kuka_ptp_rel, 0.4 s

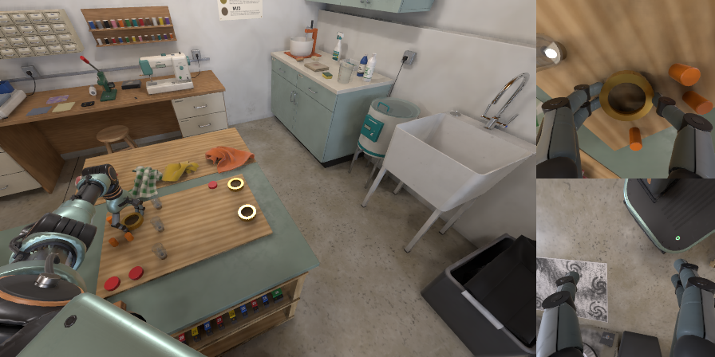R joints -41 8 86 6 -56 -50, 51 -300 640, -18 -4 -98, 61 78 -15, 126, tips 0 -75 146, 12 74 147, -12 74 147. L joints 24 53 37 48 -79 -33, 391 713 892, 0 0 -100, -99 -15 0, 64, tips 0 43 145, 12 -37 146, -12 -39 147. Torso joints 822. Base. Camera 128 32 1588, 67 26 -69, 37 -93 0

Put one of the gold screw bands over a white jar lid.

L: PTP_REL {A1 -3.43, A2 2.82, A3 7.16, A4 3.44, A5 -3.43, A6 7.58}
L: GRIP(49.9)
L: SET_thumb({thumb_x 0.0, thumb_y 2.1, thumb_z 1.0})
L: SET_index({index_x 0.0, index_y -1.8, index_z 1.0})
L: SET_middle({middle_x 0.0, middle_y -1.9, middle_z 1.0})
